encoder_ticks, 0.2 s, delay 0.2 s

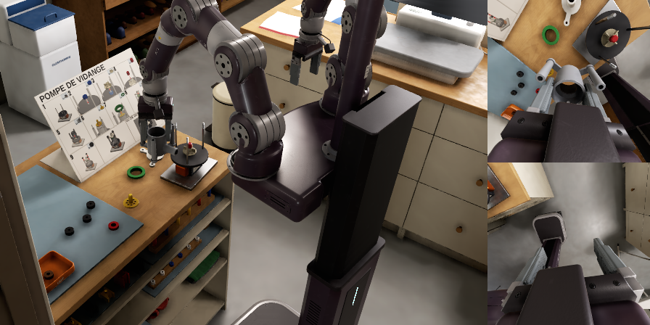R joints 28 -8 31 125 0 33 -28, 278 -306 310, 0 0 -100, 0 -100 0, 94. L joints -4 25 33 91 0 30 -41, 451 166 212, 1 0 -100, -71 -71 -1, 56. Torso joints 891. Base. Camera -576 998 1159, 50 -61 -62, -74 -67 6
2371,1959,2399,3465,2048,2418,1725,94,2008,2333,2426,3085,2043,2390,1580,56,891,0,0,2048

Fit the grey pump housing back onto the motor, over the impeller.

2371,1959,2399,3464,2048,2418,1725,94,1864,2326,2377,3051,2049,2484,1723,47,891,0,0,2048
